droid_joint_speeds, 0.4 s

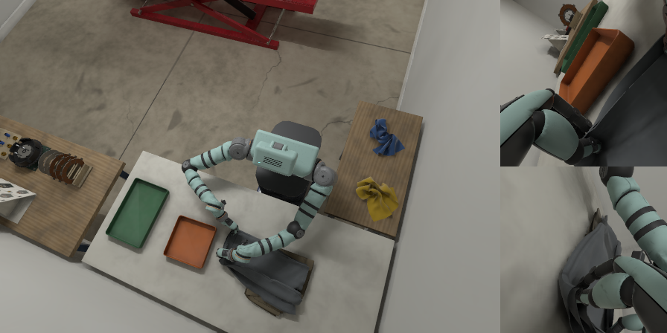R joints 60 69 -37 123 93 -60 -10, 529 -135 33, 40 5 -92, 14 98 12, 0, tips 15 43 104, 18 53 104, 2 41 107. L joints 88 10 -37 55 86 -67 -20, 664 -140 29, 25 -17 -95, -16 96 -21, 1, tips 13 -24 104, 18 -38 104, 4 -37 104. Torso joints 114. Base. Camera 638 178 1580, -30 -22 -93, -37 92 -10

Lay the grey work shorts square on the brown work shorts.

[0.00, 0.00, 0.00, 0.00, 0.00, 0.00, 0.00, 1.00, 0.000, 0.000, 0.000, 0.000, 0.000, 0.000, 0.000, 0.000, 0.000, 0.00, 0.00, 0.00, 0.00, 0.00, 0.00, 0.00, 0.52, -0.008, 0.099, 0.029, 0.005, -0.105, 0.023, -0.002, -0.077, 0.012, 0.000, 0.000, 0.000, 0.000]
